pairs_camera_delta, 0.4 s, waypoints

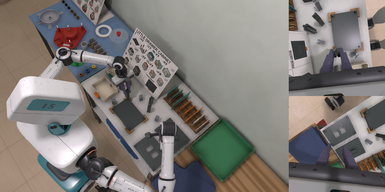R 90 257 1175, -5 45 89, 1 -89 45, 40. L -112 -26 1434, 11 61 78, -78 55 -31, 21. Base. Camera 1402, 5 -45 -89

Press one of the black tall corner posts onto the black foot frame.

R: position x=+0 y=+0 z=+0 rotation rx=-0.1 ry=+0.1 rz=-0.1 | L: position x=+0 y=+3 z=+7 rotation rx=-0.1 ry=-0.1 rz=-0.1 grip=-21 | base forward=+0 left=+0 turn_left=+0.0
